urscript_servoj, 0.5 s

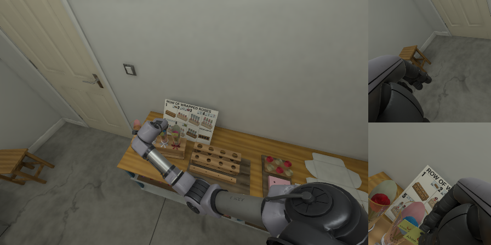R joints 30 -9 75 -43 -80 56, 619 -296 360, 6 -7 -100, 56 -82 9, 0, tips 15 39 125, 21 52 126, 5 52 126, -11 41 61, -27 39 55. L joints 0 22 116 18 -78 10, 477 359 334, 0 0 -100, -100 0 0, 96, tips 15 12 123, 26 -105 124, 5 -106 125, -16 -106 122, -40 -102 103. Torso joints 677. Base. Head -48 52. Camera 210 -56 1024, 41 -46 -79, -74 -67 0
servoj([0.5207, -0.1524, 1.3048, -0.7475, -1.4022, 0.9835]) # right
rq_move(255) # right
set_thumb([0.015, 0.039, 0.125]) # right
set_index([0.021, 0.052, 0.126]) # right
set_middle([0.005, 0.052, 0.126]) # right
set_ring([-0.011, 0.041, 0.061]) # right
set_little([-0.027, 0.039, 0.055]) # right
servoj([0.0065, 0.3839, 2.0200, 0.3121, -1.3536, 0.1674]) # left
rq_move(0) # left
set_thumb([0.015, 0.012, 0.123]) # left
set_index([0.026, -0.105, 0.124]) # left
set_middle([0.005, -0.106, 0.125]) # left
set_ring([-0.016, -0.106, 0.122]) # left
set_little([-0.040, -0.102, 0.103]) # left
set_torso([0.677])
set_base([0.000, 0.000, 0.0000])
set_head([-0.8393, 0.9084])

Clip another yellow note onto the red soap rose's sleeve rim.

servoj([0.5245, -0.1534, 1.2996, -0.7486, -1.4024, 0.9853]) # right
set_thumb([0.014, 0.043, 0.124]) # right
set_index([0.021, 0.049, 0.125]) # right
set_middle([0.005, 0.050, 0.125]) # right
servoj([0.0106, 0.3857, 2.0171, 0.3144, -1.3550, 0.1669]) # left
set_base([0.032, 0.016, -0.0003])
